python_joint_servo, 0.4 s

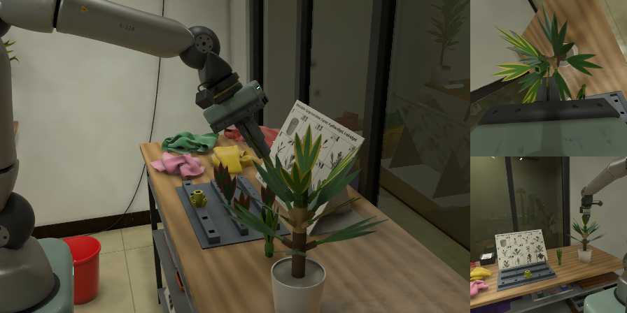R joints 5 0 2 109 -20 45 -51, 528 -86 367, 45 -27 -85, -72 45 -53, 2. Torso joints 505. Base. Camera 230 -918 703, 26 89 -37, 96 -29 -2
arm.servo_j([0.093, -0.008, 0.030, 1.902, -0.356, 0.779, -0.887])
arm.gripper.move(0.002)
torso.move(0.505)
base.move(0.000, 0.000, 0.000)

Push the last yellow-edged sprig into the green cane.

arm.servo_j([0.095, 0.002, 0.027, 1.909, -0.361, 0.760, -0.887])
arm.gripper.move(0.000)
